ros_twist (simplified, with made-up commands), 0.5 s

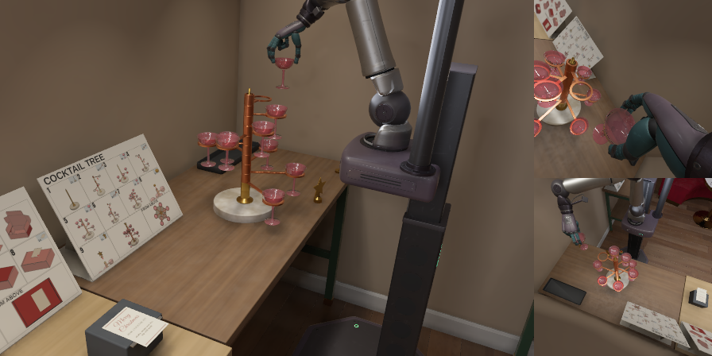R 487 -228 492, 0 1 -100, 87 49 0, 66, tips 15 7 124, 24 88 125, 6 88 126, -10 42 56, -22 42 51. Base. Camera -151 1326 775, 37 -84 -41, -90 -42 6

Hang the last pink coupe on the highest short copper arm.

twist: {linear: {x: 0.011, y: 0.153, z: 0.029}, angular: {x: -0.01, y: 0.01, z: 0.07}}
gripper: {position: 0.051}
thumb: {thumb_x: 0.000, thumb_y: 0.000, thumb_z: 0.000}
index: {index_x: 0.000, index_y: 0.000, index_z: 0.000}
middle: {middle_x: 0.000, middle_y: 0.000, middle_z: 0.000}
ring: {ring_x: 0.000, ring_y: 0.000, ring_z: 0.000}
little: {little_x: 0.000, little_y: 0.000, little_z: 0.000}
cmd_vel: {linear: {x: 0.000, y: 0.000}, angular: {z: 0.000}}
